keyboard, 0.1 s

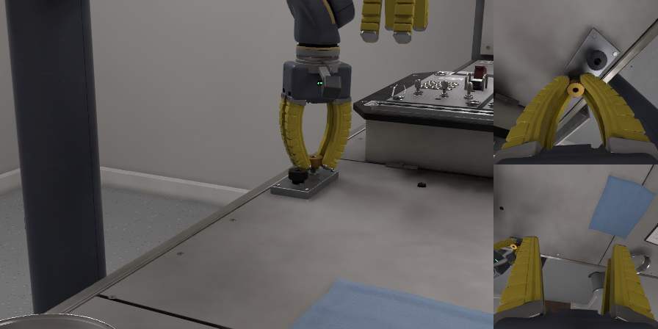R 152 73 735, 0 100 0, -33 0 -94, 110. L 100 296 1048, -2 100 -1, -97 -2 -23, 15. Camera 1103, 0 27 96, 100 0 0

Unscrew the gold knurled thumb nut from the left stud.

L> x15
